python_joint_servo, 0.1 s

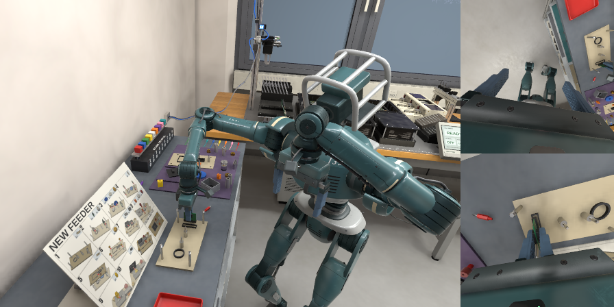R joints 104 63 -116 108 -88 75 -85, 428 -314 62, 0 0 -100, 78 62 0, 11. L joints 117 27 -76 89 -64 115 -109, 403 105 381, 0 0 -100, 0 -100 0, 110. Torso joints 363. Base. Camera 941 399 824, -62 -62 -48, -72 69 5
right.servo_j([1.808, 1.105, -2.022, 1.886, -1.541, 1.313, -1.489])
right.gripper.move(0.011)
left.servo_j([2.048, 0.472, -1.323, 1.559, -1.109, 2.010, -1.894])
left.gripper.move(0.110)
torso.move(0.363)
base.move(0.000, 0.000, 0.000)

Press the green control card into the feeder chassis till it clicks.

right.servo_j([1.792, 1.099, -2.025, 1.877, -1.551, 1.296, -1.491])
right.gripper.move(0.000)
